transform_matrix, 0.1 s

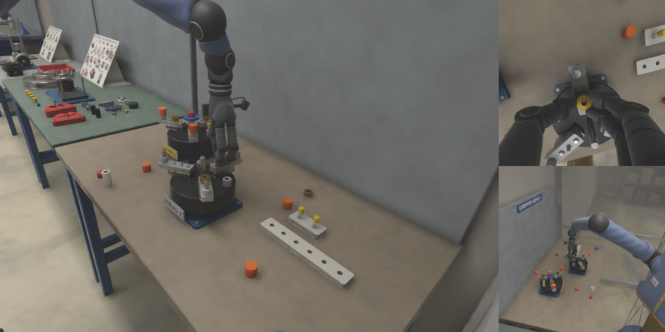R 583 -645 138, -5 -4 -100, -71 -70 6, 15, tips 0 -19 176, 15 20 177, -15 17 177. Base. Camera -137 -968 540, 83 27 -48, 34 -94 5
matrix: 0.699 -0.714 -0.047 0.583 -0.715 -0.698 -0.037 -0.645 -0.007 0.059 -0.998 0.138; gripper: 0.015; thumb: 0.000 -0.019 0.176; index: 0.015 0.020 0.177; middle: -0.015 0.017 0.177
base: 0.000 0.000 0.000

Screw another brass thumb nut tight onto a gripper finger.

matrix: 0.819 -0.573 -0.037 0.581 -0.574 -0.817 -0.049 -0.646 -0.002 0.062 -0.998 0.139; gripper: 0.017; thumb: 0.000 -0.021 0.176; index: 0.015 0.022 0.177; middle: -0.015 0.019 0.177
